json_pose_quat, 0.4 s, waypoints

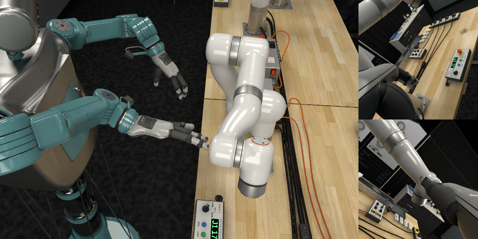R 480 -175 1415, 46 -11 -88, 86 -20 47, 30, tips 55 104 74, 27 144 97, 4 153 101. L 409 180 1328, 0 0 -100, -86 50 0, 96, tips 15 12 123, 21 -105 124, 4 -106 125. Camera 568 -720 2088, -10 70 -71, 99 11 -2
{"right": {"position": [0.480, -0.175, 1.415], "rotation": [0.191, 0.761, 0.601, 0.149], "gripper": 0.030, "thumb": [0.055, 0.104, 0.074], "index": [0.027, 0.144, 0.097], "middle": [0.004, 0.153, 0.101]}, "left": {"position": [0.409, 0.180, 1.328], "rotation": [0.001, -0.499, 0.867, -0.001], "gripper": 0.096, "thumb": [0.015, 0.012, 0.123], "index": [0.021, -0.105, 0.124], "middle": [0.004, -0.106, 0.125]}}

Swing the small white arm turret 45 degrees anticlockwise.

{"right": {"position": [0.513, -0.202, 1.415], "rotation": [0.188, 0.761, 0.603, 0.149], "gripper": 0.031, "index": [0.026, 0.144, 0.097], "middle": [0.004, 0.154, 0.102]}, "left": {"position": [0.410, 0.180, 1.328], "rotation": [0.000, -0.496, 0.868, 0.001], "thumb": [0.015, 0.012, 0.124], "index": [0.021, -0.105, 0.125], "middle": [0.004, -0.107, 0.125]}}
